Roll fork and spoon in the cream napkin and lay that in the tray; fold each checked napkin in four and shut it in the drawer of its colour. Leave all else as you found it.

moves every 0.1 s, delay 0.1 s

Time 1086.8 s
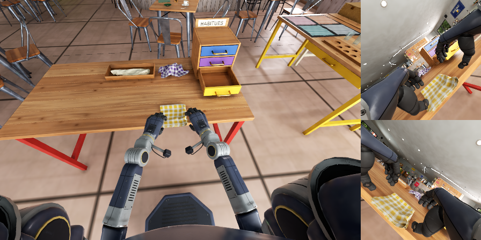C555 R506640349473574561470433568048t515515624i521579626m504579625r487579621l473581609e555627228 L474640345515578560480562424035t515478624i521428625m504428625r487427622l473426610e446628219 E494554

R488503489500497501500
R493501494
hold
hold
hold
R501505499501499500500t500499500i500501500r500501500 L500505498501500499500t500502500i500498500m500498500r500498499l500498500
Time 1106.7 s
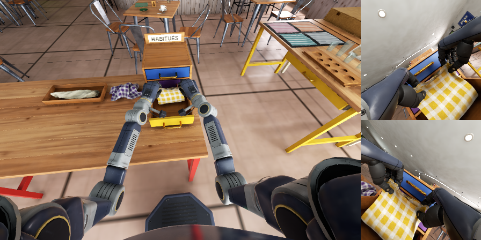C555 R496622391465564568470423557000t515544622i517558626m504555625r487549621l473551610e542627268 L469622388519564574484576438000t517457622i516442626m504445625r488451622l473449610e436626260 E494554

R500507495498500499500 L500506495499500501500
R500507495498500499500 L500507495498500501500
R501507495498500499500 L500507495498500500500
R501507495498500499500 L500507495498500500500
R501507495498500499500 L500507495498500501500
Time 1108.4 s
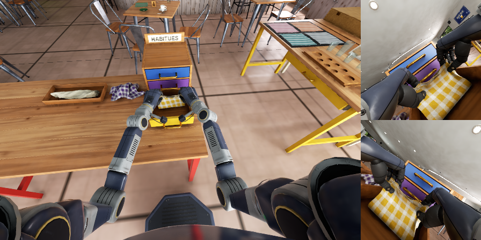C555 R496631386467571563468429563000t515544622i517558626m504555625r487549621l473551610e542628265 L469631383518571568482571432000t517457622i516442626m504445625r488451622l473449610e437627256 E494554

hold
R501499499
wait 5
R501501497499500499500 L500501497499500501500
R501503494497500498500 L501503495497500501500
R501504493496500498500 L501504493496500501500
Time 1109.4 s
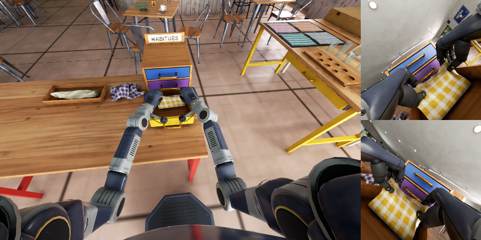C555 R497631385468572561467431564000t515544622i517558626m504555625r487549621l473551610e542628264 L470632382518572567481569430000t517457622i516442626m504445625r488451622l473449610e438627256 E494554

R501504492496500498500 L501504491495500501500
R501504492496500498500 L501504491495500501500
R501504492495500497500 L501504491495500502500
R501504491495500497500 L500503491495500502500
R501503491496500498500 L500503492495500501500
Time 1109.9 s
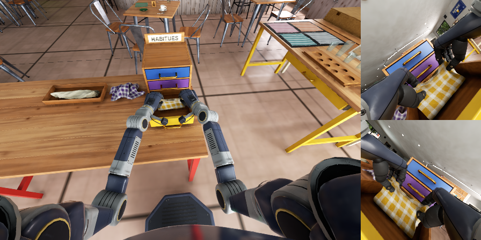C555 R497634381471579555464438570000t515544622i517558626m504555625r487549621l473551610e542628262 L470635378516579560480562424000t517457622i516442626m504445625r488451622l473449610e439628254 E494554

R501503491495500498500 L501503491495500501500
R501502491495500497500 L501503491495500502500
R501502491495500497500 L501503491495500502500
R501502492496500498500 L500502492495499501500
R501501494497500498500 L500502493496499501500
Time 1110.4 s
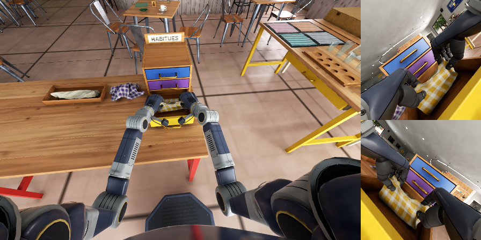C555 R498636376475584548461446575000t515544622i517558626m504555625r487549621l473551610e541629261 L470637373514584552479554418000t517457622i516442626m504446625r488451622l473449610e440628252 E494554

R501501495497501498500 L500501495497500501500
L500500497
hold
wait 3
R501500497500499500500 L500500498
R501501495499499499500 L500501496499501501500
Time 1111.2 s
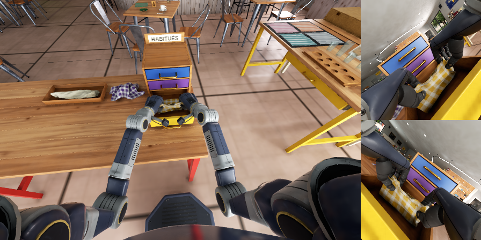C555 R498637375476586546461449576000t515544622i517558626m504555625r487549621l473551610e541629261 L471637372513586550478551417000t517457622i516442626m504446625r488451622l473449610e440628252 E494554

R501502494498499499500 L500502494498501501500
R501503494497499499500 L500502494497500501500
R501503494497499499500 L500503494497500501500
R501503494498500499500 L501502494497501501500
R501502494498500499500 L501502495
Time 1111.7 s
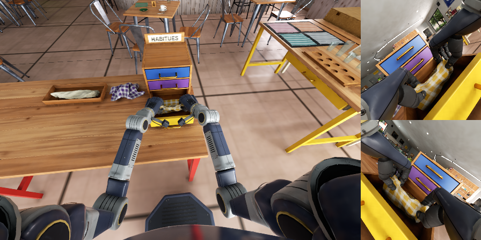C555 R498638372477588542459453578000t515544622i517558626m504555625r487549621l473551610e542629260 L471639369512588545477547415000t517457622i516442626m504446625r488451622l473449610e440629251 E494554

R501501495 L500501496499501500500
R500500497499499499500 L500501497
R500500499
hold
hold
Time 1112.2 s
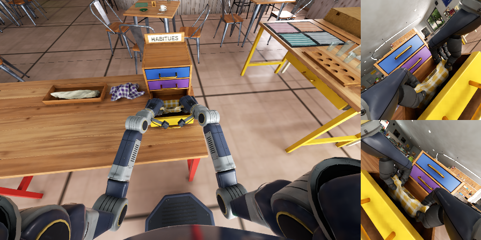C555 R498639371478589540458455578000t515544622i517558626m504555625r487549621l473551610e542629260 L471640368513589544476546414000t517457622i516442626m504446625r488451622l473449610e440629251 E494554

R501499498 L499499498
Rt502516493i503484494m500495498r500502500l499502500 Lt501483492i504517493m500505497r500497500l500498500
R501499497t501501499i503494497m500501499r500507500l500505500 L499499498t499498499i504506497m500499499r500492500l501495499
Rt499491502i503500499m500504500r500510500l500508500 L499499498t498507502i504500499m500496500r500489500l498490500
R501500497t498486502i501505499m500508500l500511500 L500499497t496513502i502495499m500492500r500492499l500492500
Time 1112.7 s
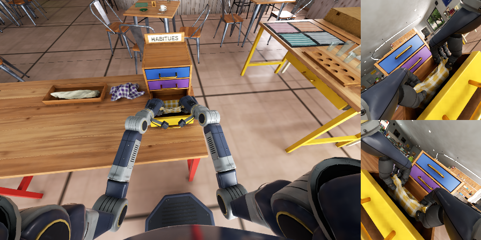C555 R499639370478589540458455578000t516542622i520557626m504556624r487555621l473556610e542629259 L471640367513589544476546414001t518459623i520442626m504443625r488445622l473444609e440629250 E494554

R501500497t498488503i501504500m500506501r500506500l499508500 L500499497t496511502i501496499m500494500r500494500l500493500
R501499497t499490501i501508500m500507500r500508500l500509500 L500499497t498511501i500492500m500493500r500492500l500492500
R501498496t500496500i500504500m500504500r500506500l500505500 L500498496t500504500i500496500m500497500r500495501l500494500
R501498496t501497500i500504500m500503500r500505500l500504500 L500497495t500503500i500496501m500497501r500495500l500494500
R501497495i500502500m500502500r500503500l500503500 L500497495i500498500m500498500r500497500
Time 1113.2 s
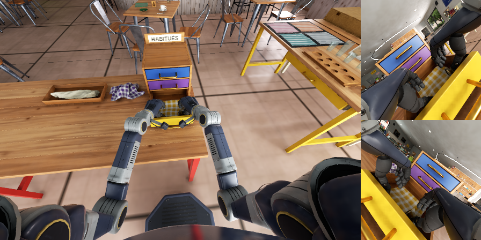C555 R499639369478589540458455578022t515528624i521565625m504565625r487565621l472567610e543629258 L471639366513589544476546414022t515472624i521435625m504435625r488435622l472433609e440629249 E494554

R501495494 L500496495
R501493494t500499500i500502500m500502500r500502500 L500494494t500502500i500498500m500498500r500498500l500498500
R501492494t500498500 L500493493
R501492493i500502500m500502500r500502500l500501500 L501492493t500502500m500498500r500499500l500498500
R501492493m500501500r500501500 L501492492t501503500i500499500r500499500
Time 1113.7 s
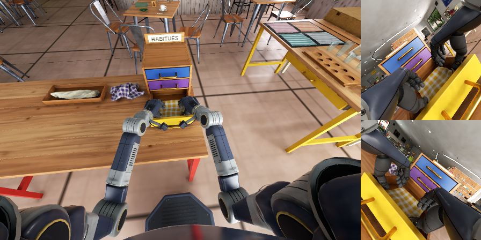C555 R500636366478589540458455578027t515526625i521568625m504568625r487568621l473570610e543629257 L471636363512589544476546414026t515473624i521432626m504433625r488432622l472430609e441629247 E494554

R501492493t500498500i500501500m500501500r500501500l500502500 L501492492i500499500m500498500r500498500
R501493493t500499500 L500493493i500499500r500499500l500499500
R501493493t500498500i500501500m500501500r500501500l500502500 L500493493t500501500i500499500r500499500l500499500
R501493492t500499500 L500493492i500499500l500499500
R501493492t500498500i500502500m500502500r500502500 L500492492t500502500i500498500m500499500r500499500l500498500
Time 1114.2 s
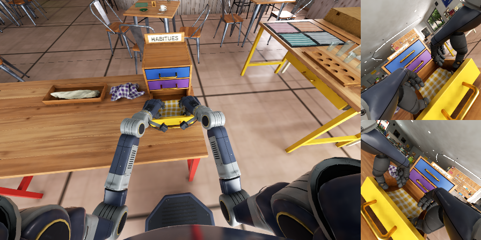C555 R501632363478589540458455578030t515524625i521569625m504569625r487570621l473572610e544630255 L471633359513589544476546414029t515475624i521431626m504431625r488430622l472428609e441629245 E494554

R501492493t500499500i500501500r500501500 L500492493r500499500l500499500
R501492494t500499500i500502500r500502500l500501500 L500491495t500502500m500498500r500498500l500498500
R502490496t500499500i500501500r500501500 L499489496i500499500
R502487497t500498500i500501500m500501500r500502500l500502500 L498487497t500502500i500499500r500498500
R502483498r500501500 L498484497t500501500l500499500
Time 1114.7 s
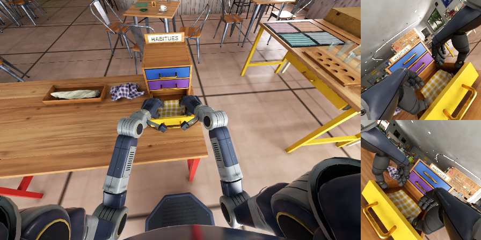C555 R501627360478589540458455578033t515523625i521571625m504571625r487572622l473573610e544630255 L470627357513589544476546414034t515478624i521429626m504429625r488428622l472426609e441629245 E494554

R502481498t500498500i500502500m500502500r500501500l500502500 L498481497t500502500i500498500m500499500r500499500l500498500
R503480498 L498479497t500501500r500499500
R503480497t500498500m500502500r500501500l500502500 L498480497t500502500m500498500r500499500
R503480498r500501500 L499481498t500501500r500499500
R503482499i500501500m500502500r500502500 L499482498t500502500i500499500m500498500r500498500l500499500
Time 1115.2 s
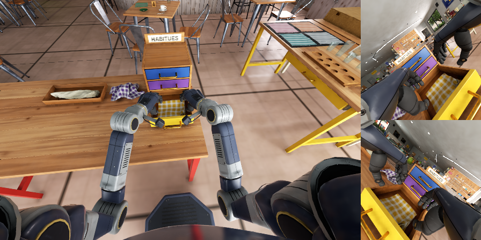C555 R503617360478589540457455578038t514520624i521573625m504573625r487573622l473576610e542629260 L469617356513589544476546414037t515480624i521427626m504427625r488427622l472424609e440629250 E494554

R502485499 L499485498
R501489498 L499488498r500499500
hold
hold
hold
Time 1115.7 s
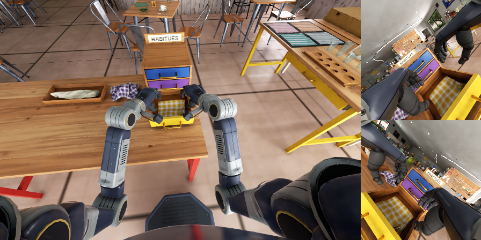C555 R503612359478589540458455578039t514520624i521574625m504575625r487575622l473576610e541628263 L469612356513589544476546414040t515481624i521426626m504426625r487425622l472424609e440628253 E494554

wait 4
R501499501t501501500i500499500m500498500r500498500l500499500 L496498497
R501499504498500499500t501503500i500497500m500496500r500497500l500497500e493498508 L491497496
R502499506497500498500t501506499m500499500 L486496495500499500500
R501499507497500498500t500503500i500497500m500497500r500497500l500499500 L484495494501499500500
R501499508496501498500t500505499i499497500l499498500 L482495492
